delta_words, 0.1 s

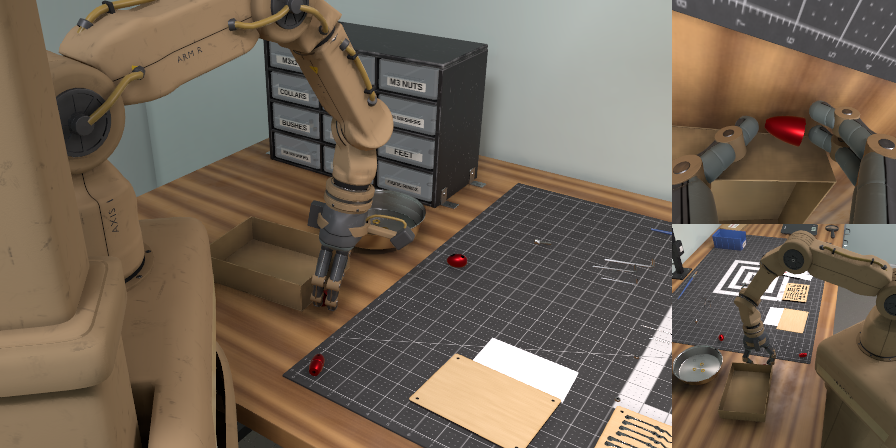R -13 520 791, -18 98 -6, -25 -10 -96, 34, tips 0 -25 122, 10 23 123, -10 23 123. Camera 536, -1 47 88, 100 1 0

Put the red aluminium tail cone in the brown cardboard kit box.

R left 1 tipright 2 close 5t500502500i500498500m500498500
